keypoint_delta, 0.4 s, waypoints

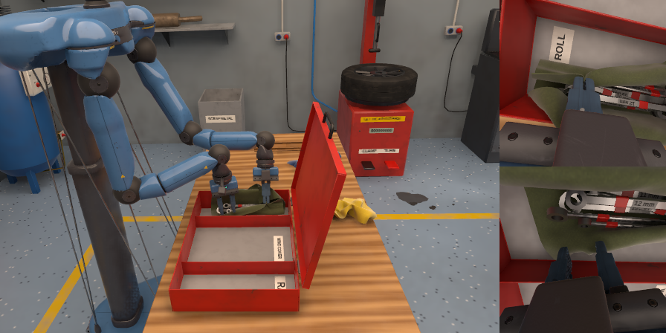R -115 779 1186, 6 100 1, 97 -6 22, 34. L 31 773 1233, -1 91 -40, -100 0 3, 2. Base. Camera 834, -2 45 89, 100 4 0

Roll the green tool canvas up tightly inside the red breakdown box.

R507513501489498493487503503 L500500500505500500496500500 B500500500
